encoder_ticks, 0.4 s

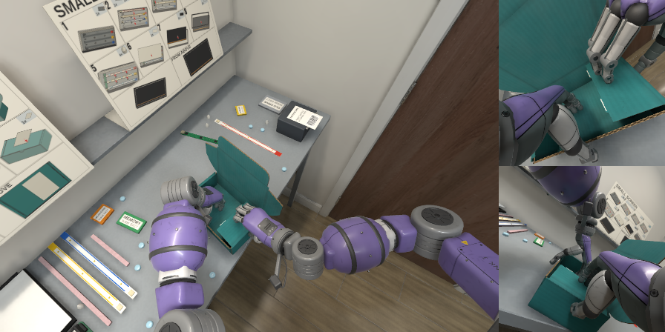R joints 84 20 -87 102 -1 -63 77, 550 90 919, 43 17 -89, 82 33 46, 41, tips 15 18 124, 21 74 125, 4 75 125, -12 72 122. L joints 91 20 -56 43 71 -74 -44, 637 171 880, -13 24 -96, -50 82 27, 80, tips 15 0 124, 21 -93 125, 4 -95 125, -12 -95 121. Torso joints 448. Base. Camera 305 187 1620, 51 -23 -83, -40 -92 0
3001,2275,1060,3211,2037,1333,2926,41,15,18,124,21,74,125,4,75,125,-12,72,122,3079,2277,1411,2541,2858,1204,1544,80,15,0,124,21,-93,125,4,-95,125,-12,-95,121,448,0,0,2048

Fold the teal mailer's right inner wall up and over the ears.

3081,2204,1081,3066,2386,1308,2753,25,16,23,123,21,73,125,4,74,125,-12,71,122,3083,2250,1393,2485,2846,1200,1528,81,16,-2,125,23,-99,126,4,-96,127,-12,-95,121,447,0,0,2048
